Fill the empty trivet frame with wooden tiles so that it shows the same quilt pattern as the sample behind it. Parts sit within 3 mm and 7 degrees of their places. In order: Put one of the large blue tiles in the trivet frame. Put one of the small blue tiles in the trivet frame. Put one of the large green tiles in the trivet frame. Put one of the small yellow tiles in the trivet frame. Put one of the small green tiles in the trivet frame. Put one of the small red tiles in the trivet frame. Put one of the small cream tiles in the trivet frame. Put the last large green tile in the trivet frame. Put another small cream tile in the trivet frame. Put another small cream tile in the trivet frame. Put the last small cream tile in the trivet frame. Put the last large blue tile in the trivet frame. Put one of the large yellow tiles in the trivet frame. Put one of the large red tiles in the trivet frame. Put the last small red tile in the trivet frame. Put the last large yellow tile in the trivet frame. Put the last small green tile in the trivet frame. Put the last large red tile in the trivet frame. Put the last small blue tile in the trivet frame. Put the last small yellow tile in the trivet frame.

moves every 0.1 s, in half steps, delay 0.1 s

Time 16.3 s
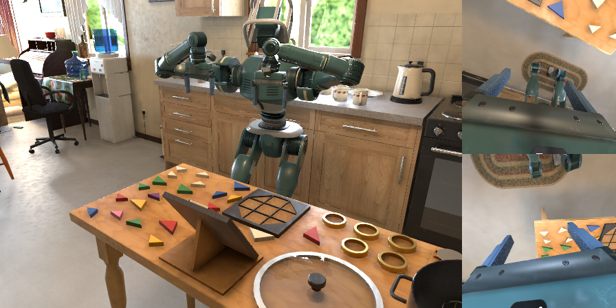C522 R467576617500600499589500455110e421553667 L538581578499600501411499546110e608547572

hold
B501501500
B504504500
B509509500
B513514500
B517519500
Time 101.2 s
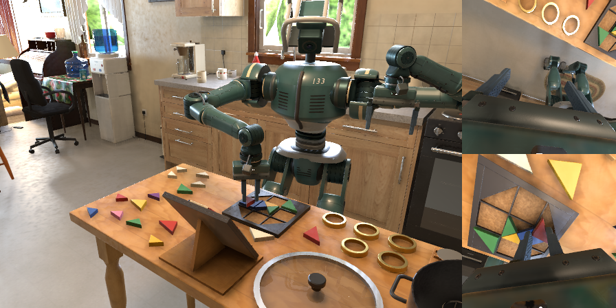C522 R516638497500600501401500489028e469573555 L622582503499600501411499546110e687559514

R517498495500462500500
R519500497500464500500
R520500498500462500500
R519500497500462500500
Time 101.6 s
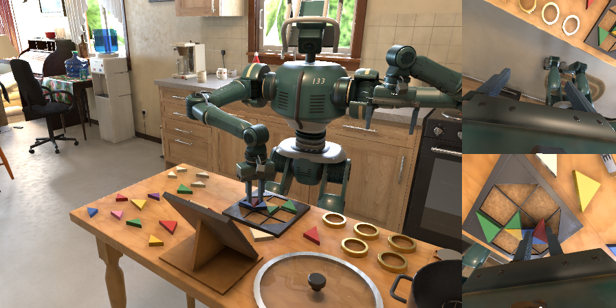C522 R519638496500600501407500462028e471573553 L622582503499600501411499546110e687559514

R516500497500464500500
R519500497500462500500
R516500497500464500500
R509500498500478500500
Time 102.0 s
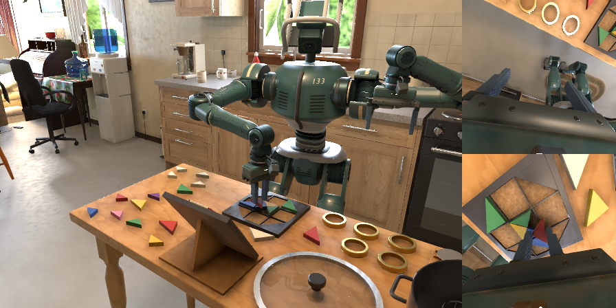C522 R524638495499600500422500437028e474573551 L621582503499600501411499546110e687559514

R504500499
hold
hold
R504500499500490500500 Le496508495
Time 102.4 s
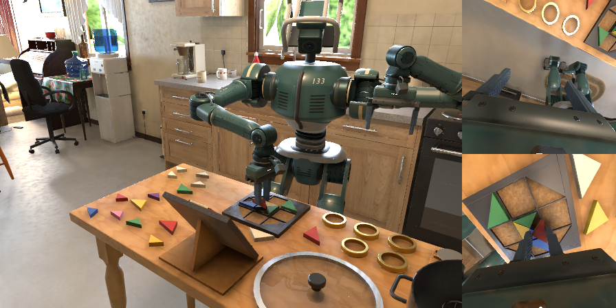C522 R525638495499600500429500430028e475573550 L622582503499600501411499546110e687559514

R509504498500478500500
R510506499500478500500
R506508500500486500500
R501512502
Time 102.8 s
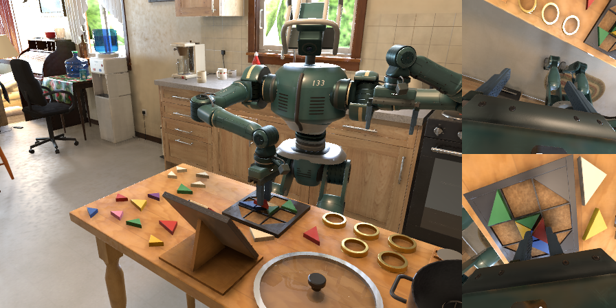C522 R527639494499600500437500422028e476574549 L622582502499600501411499546110e687560514

R498510501500498500500
R498508501
hold
R500502500
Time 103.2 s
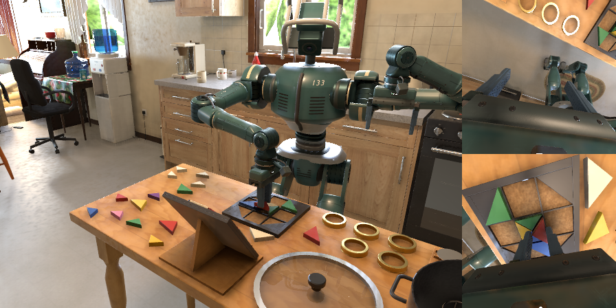C522 R527641494499600500440500420028e476575549 L622582503499600501411499546110e687560514

hold
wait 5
R500502500
R500504500
R500506500500498500500
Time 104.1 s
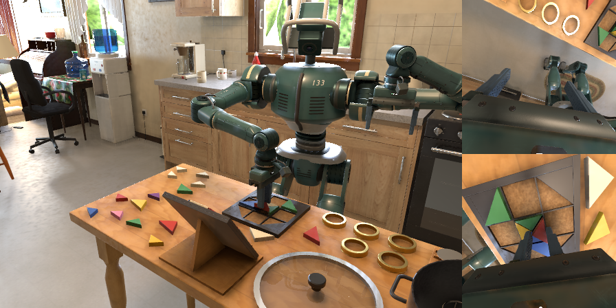C522 R527641495499600500440500420028e476575549 L622582503499600501411499546110e687560514

R500508500
R500510500
R500510500
R500508500
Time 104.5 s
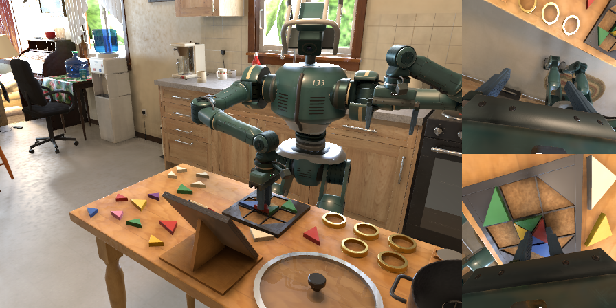C522 R527643494499600500440500420028e476576549 L622582503499600501411499546110e687560514

R500506500
R500504500
hold
hold
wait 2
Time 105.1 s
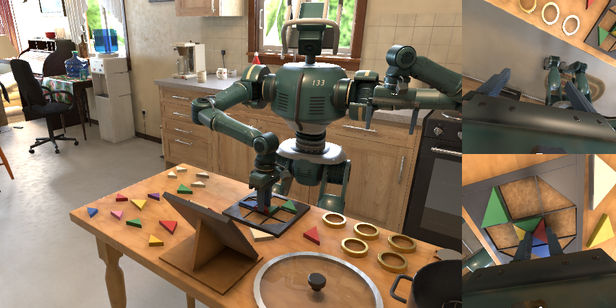C522 R527644495499600500440500420028e476577549 L622582503499600501411499546110e687560514

hold
hold
R500500500500500500504
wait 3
R500498500
R501494502
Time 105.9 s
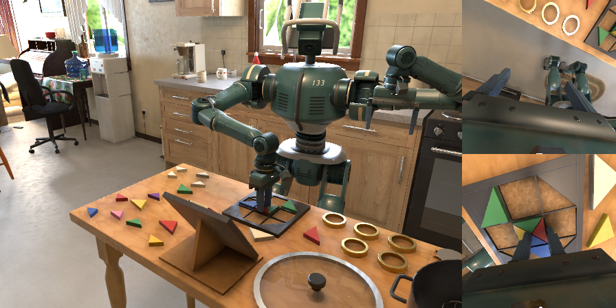C522 R527644495499600500440500420032e476577549 L622582503499600501411499546110e687560514

R501490502
R500486500
R500486500
R502490499
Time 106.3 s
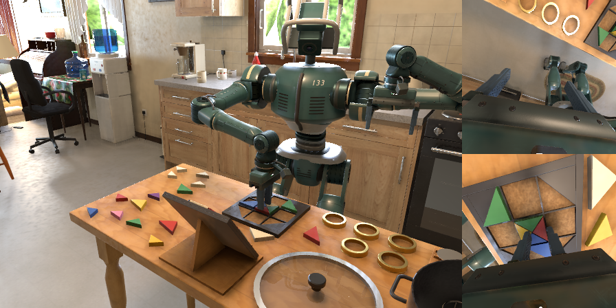C522 R527642495499600500440500420032e476576549 L622582503499600501411499546110e687560514

R502494499
hold
hold
hold
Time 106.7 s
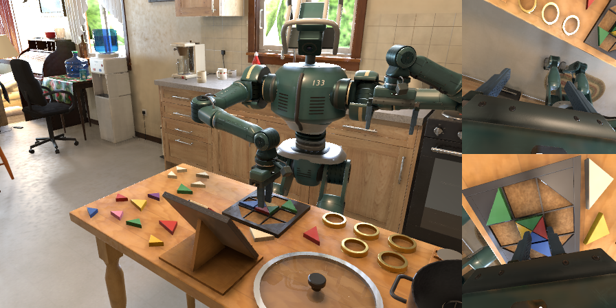C522 R527641495499600500440500420032e476575549 L622582503499600501411499546110e687560514

R491496511500498500508
R483490523
R471490536500496500500
R463492549500494500500
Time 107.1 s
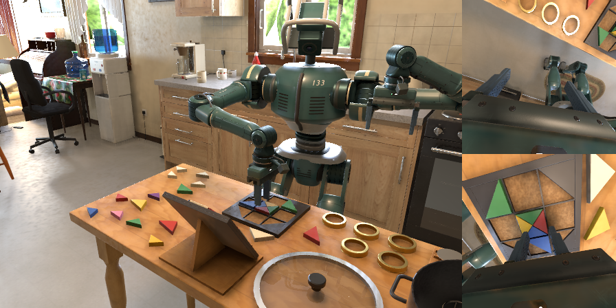C522 R525639498499600500441499419040e473574551 L622582503499600501411499546110e687560514

R452496563502492499500
R446500572502492499500
R444502576500492500500
R444502576500490500500
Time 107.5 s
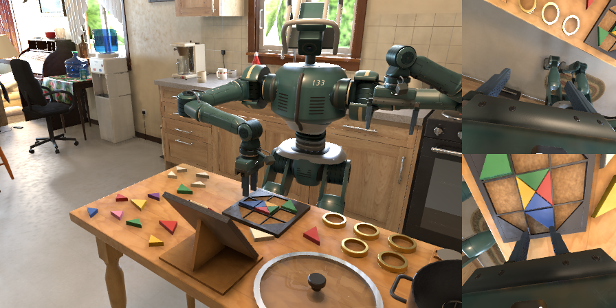C522 R514638512500600500446500416040e462573562 L621582503499600501411499546110e687560514

R443502574503490500500
R444500573503490500500
R444498573501492502500
R443496574500492500500
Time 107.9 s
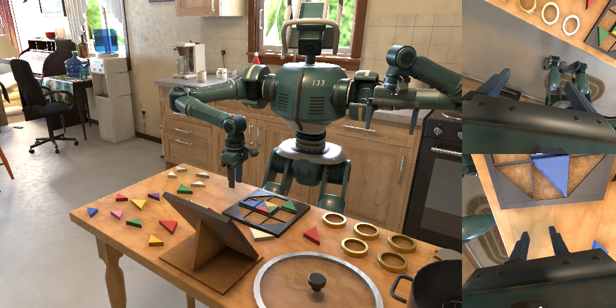C522 R502639528500600500453500412040e451572580 L622582503499600501411499546110e687560514

R443498574500490500500
R444500573501490502500
R444502573503492500500
R446500572502492499500
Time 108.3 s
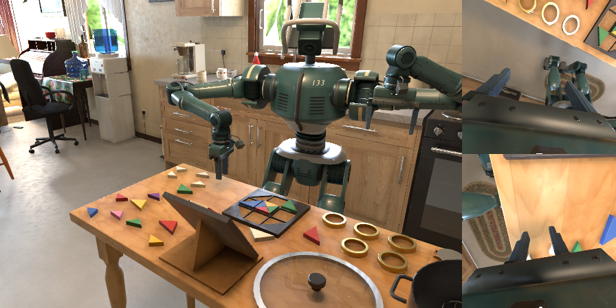C522 R490638544499600500459499409040e445571601 L622582503499600501411499546110e687560514

R444502573500490500500
R444504570501490502500
R448506565501492502500
R458510555500494500500
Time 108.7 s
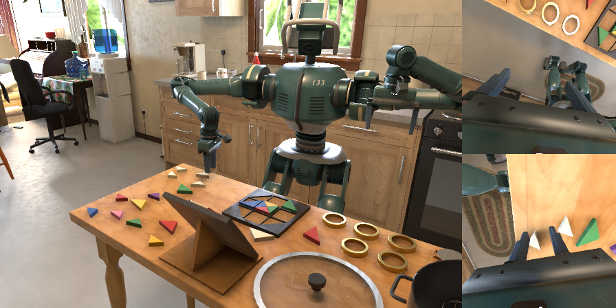C522 R478639560499600500465500406040e446570625 L622582503499600501411499546110e687560514

R469518540500496500500
R477524528501496502500
R488528513
R498528504
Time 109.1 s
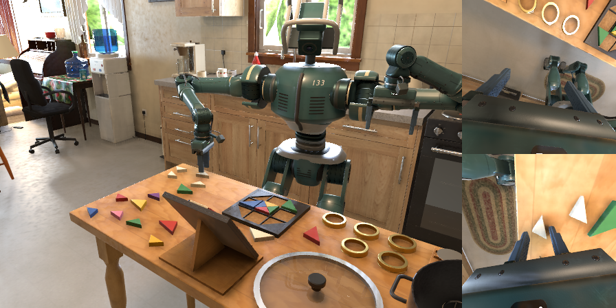C522 R472643568499600500468500405040e449569638 L622582503499600501411499546110e687560514

R500522500
R500514500
R500508500
R500502500
